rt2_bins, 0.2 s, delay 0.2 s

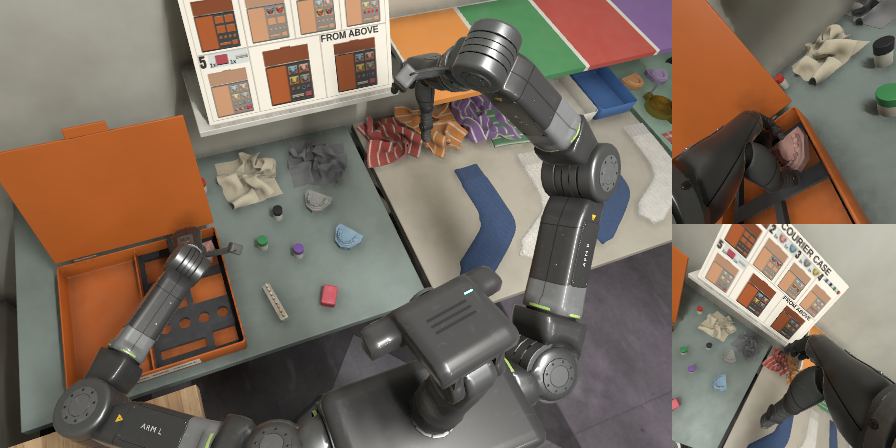R 471 -149 1306, 0 0 -100, 100 0 0, 96, tips 15 -12 123, 21 106 124, 4 106 125, -13 107 122, -28 104 102. L 567 281 835, 8 0 -100, -100 0 -8, 35, tips 15 -13 124, 16 -82 126, 6 -45 63, -10 -43 56, -22 -42 51. Base. Camera -26 212 1901, 46 -23 -86, -34 -94 7

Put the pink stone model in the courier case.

0 128 128 128 128 128 128 0 128 128 128 128 128 128 128 128 128 128 128 128 128 128 128 128 128 128 128 128 128 158 128 134 128 128 122 128 128 128 128 128 128 128 128 128 128 128 128 128
